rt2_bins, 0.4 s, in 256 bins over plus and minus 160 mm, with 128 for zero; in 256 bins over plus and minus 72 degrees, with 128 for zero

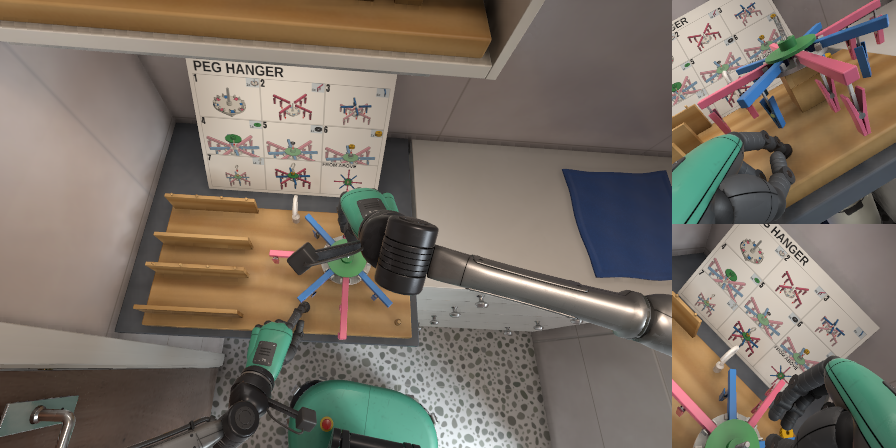R 464 200 242, -1 0 -100, 94 35 -1, 10, tips 15 34 124, 24 59 125, 7 59 125, -10 40 66, -21 39 59. L 304 272 17, 24 -19 -95, -97 -8 -23, 0, tips 33 -78 95, 29 -110 121, 5 -40 64, -10 -37 59, -22 -37 54. Base. Camera 256 215 747, 40 2 -92, 18 -98 6

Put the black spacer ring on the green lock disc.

0 128 128 128 128 128 128 230 128 128 128 128 128 128 128 128 128 128 128 128 128 128 128 125 144 128 128 128 128 255 128 128 128 128 128 128 128 128 128 128 128 128 128 128 128 128 128 128
